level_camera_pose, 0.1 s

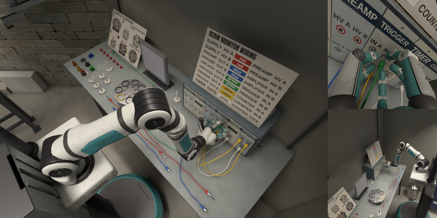R 228 922 504, 71 29 64, 57 29 -77, 37, tips 0 -26 147, 25 -8 147, 15 22 146, -16 21 147, -25 -8 146. Base. Camera 1064, -6 82 56, 100 7 0
R557730376571529564557529423037t500500500i500500500m500500500r500500500l500500500 B500500500

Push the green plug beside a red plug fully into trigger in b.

R557730376571529564557529423035t500502500i498500500m499499500r502498500l501501500
